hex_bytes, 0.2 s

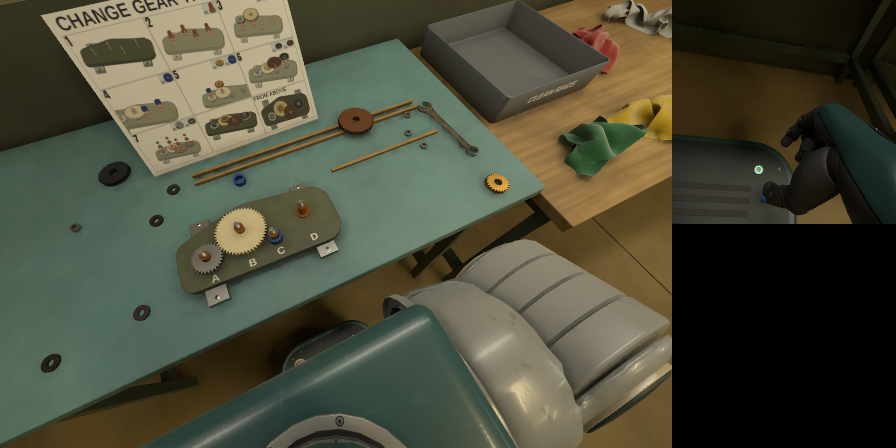R 108 921 15, -41 91 -6, -15 0 99, 29, tips 15 16 124, 15 77 126, 7 43 74, -10 40 66, -21 39 60. Base. Camera 1344, 0 89 45, 100 0 0

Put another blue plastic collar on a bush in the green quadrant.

79D8028D5800800800B1C800800800800800800800800800800800800800800800800800800
